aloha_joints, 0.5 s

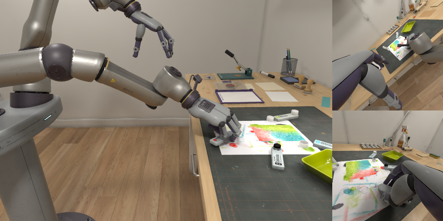R joints -18 84 49 -94 37 132, 819 15 783, 40 25 -88, 76 -63 17, 21, tips 17 31 136, 24 70 138, 6 68 138, -11 28 70. L joints -16 17 115 -63 29 62, 544 189 1002, 0 0 -100, -100 0 0, 106, tips 17 12 136, 28 -115 137, 5 -116 138, -18 -116 134. Camera 752 -622 1130, -18 90 -39, 98 18 -3
[-0.280, 0.301, 2.011, -1.107, 0.500, 1.078, 1.00, 0.017, 0.012, 0.136, 0.028, -0.115, 0.137, 0.005, -0.116, 0.138, -0.018, -0.116, 0.134, -0.321, 1.459, 0.852, -1.643, 0.646, 2.309, 0.20, 0.017, 0.031, 0.136, 0.024, 0.070, 0.138, 0.006, 0.068, 0.138, -0.011, 0.028, 0.070]

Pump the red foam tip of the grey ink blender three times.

[-0.281, 0.302, 2.010, -1.107, 0.500, 1.078, 1.00, 0.017, 0.012, 0.136, 0.028, -0.115, 0.137, 0.005, -0.116, 0.138, -0.018, -0.116, 0.134, -0.328, 1.449, 0.855, -1.614, 0.653, 2.278, 0.06, 0.019, 0.069, 0.119, 0.022, 0.049, 0.130, 0.005, 0.049, 0.128, -0.011, 0.028, 0.071]
